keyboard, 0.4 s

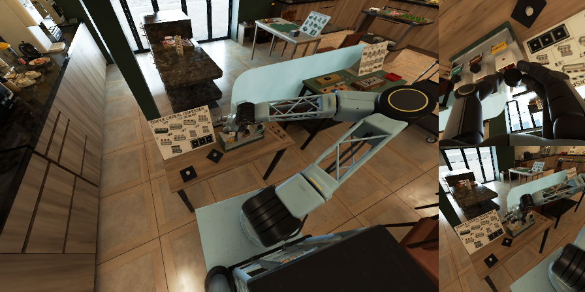R 76 666 629, -14 85 50, -98 -20 7, 33, tips 0 -27 176, 30 18 176, 0 29 179, -30 95 176. Base. Camera 937, 0 80 60, 100 0 0

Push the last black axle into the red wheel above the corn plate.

> d5 f5 s3 k1 q3 j3 x15 thumb 0 -2 1 index 0 1 0 middle 0 1 1
